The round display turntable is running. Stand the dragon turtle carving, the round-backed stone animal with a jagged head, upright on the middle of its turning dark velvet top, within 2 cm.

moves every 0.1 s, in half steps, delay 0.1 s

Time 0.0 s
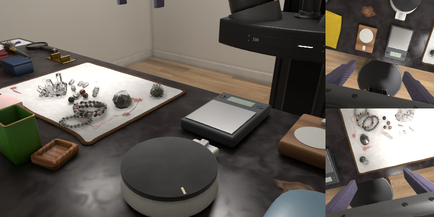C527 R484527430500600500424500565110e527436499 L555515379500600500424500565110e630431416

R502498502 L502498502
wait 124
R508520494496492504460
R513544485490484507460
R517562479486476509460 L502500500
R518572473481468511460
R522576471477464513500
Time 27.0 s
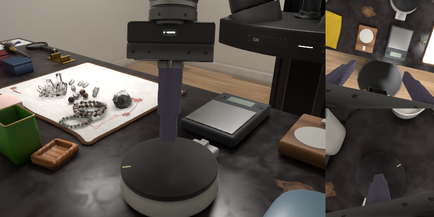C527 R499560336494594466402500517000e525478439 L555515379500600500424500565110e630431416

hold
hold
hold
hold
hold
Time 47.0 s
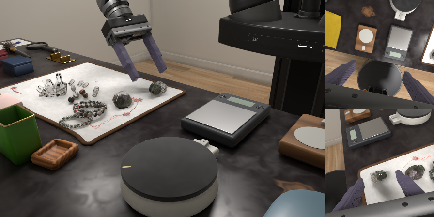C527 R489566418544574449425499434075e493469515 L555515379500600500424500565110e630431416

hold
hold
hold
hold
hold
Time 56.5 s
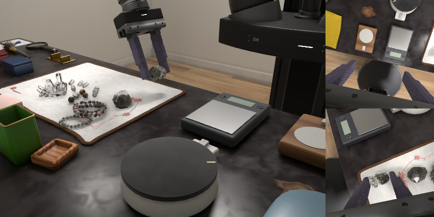C527 R493566415527589464422498437048e500456504 L555515379500600500424500565110e630431416

hold
hold
hold
hold
hold
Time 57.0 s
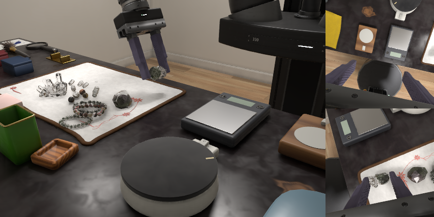C527 R493566415527589464422498437048e500456504 L555515379500600500424500565110e630431416

hold
hold
hold
hold
hold
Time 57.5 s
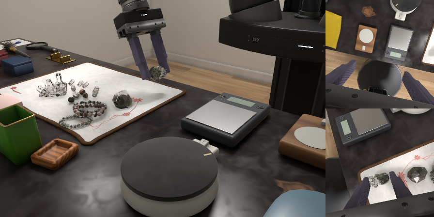C527 R493566415527589464422498437048e500456504 L555515379500600500424500565110e630431416

hold
hold
hold
hold
hold
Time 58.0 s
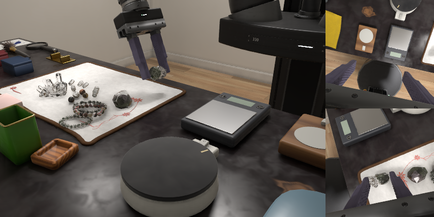C527 R493566415527589464422498437048e500456504 L555515379500600500424500565110e630431416

hold
hold
hold
hold
R505490476490486505500
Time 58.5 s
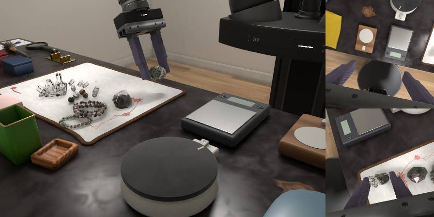C527 R493566415527589464422498437048e500456504 L555515379500600500424500565110e630431416

R509482447479468509500
R510480431471458516500
R509478421461452524500
R509480421458450531500
R510482425458450533500
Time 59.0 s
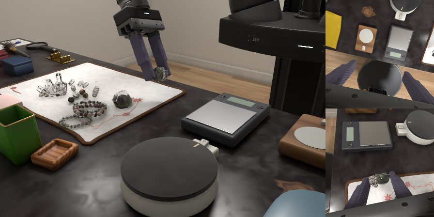C527 R495562401530584454447474419048e495463502 L555515379500600500424500565110e630431416

R508484427456452537500
R506486430456456541500
R508488431458458543500
R508490433461460546500
R506492434461464550500
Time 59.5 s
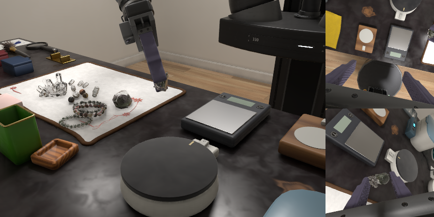C527 R496559380527572436502433426048e489475501 L555515379500600500424500565110e630431416

R504492436461466552500
R506492436463468556500
R506496436465470558500
R506498436470472562500
R504502436472476564500
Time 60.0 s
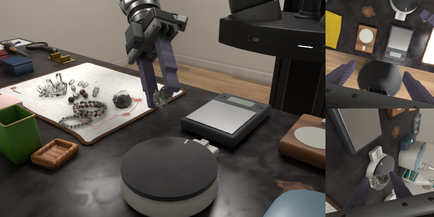C527 R497557361517558420560429462048e486484493 L555515379500600500424500565110e630431416

R506502434474478562500
R506502434476480564500e571434384
R502500436478486563500e591436372
R498496436482490561500e593460384
R497498446487492551500e577486409
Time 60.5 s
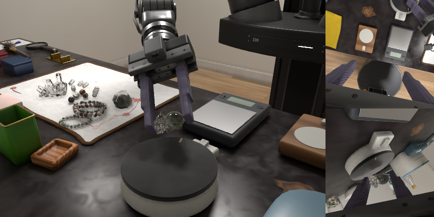C527 R499559343505544410596472492048e500473467 L555515379500600500424500565110e630431416

R498500460490496537500e562498432
R499498480495500518500e540500460
R500496494498502506500
hold
hold
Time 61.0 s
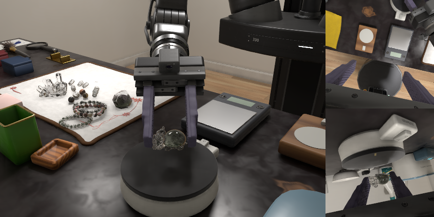C527 R499559333498537407600500497048e513471452 L555515379500600500424500565110e630431416

R500498502
hold
hold
R498498504
hold
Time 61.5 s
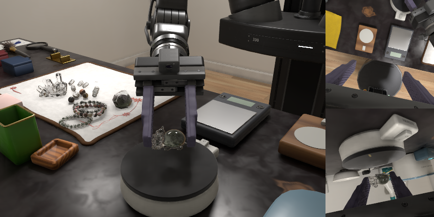C527 R499559333497537407600500497048e514471452 L555515379500600500424500565110e630431416

hold
hold
hold
hold
hold
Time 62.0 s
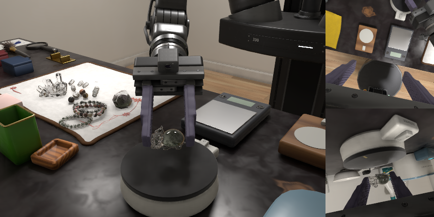C527 R499559334497537407600500497048e513471452 L555515379500600500424500565110e630431416

hold
hold
hold
hold
hold
